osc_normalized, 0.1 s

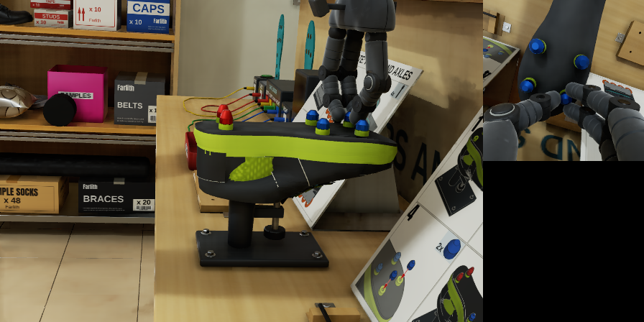R 753 -116 210, 0 0 -100, -27 96 0, 4, tips 0 -15 177, 15 12 177, -15 11 178. Base. Camera 473 -968 359, 14 96 -26, 99 -13 7

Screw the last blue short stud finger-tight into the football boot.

[-0.006, 0.004, 0.001, 0.000, 0.004, -0.278, 1.00, 0.000, 0.000, 0.000, 0.000, 0.000, 0.000, 0.000, 0.000, 0.000, 0.000, 0.000, 0.000]
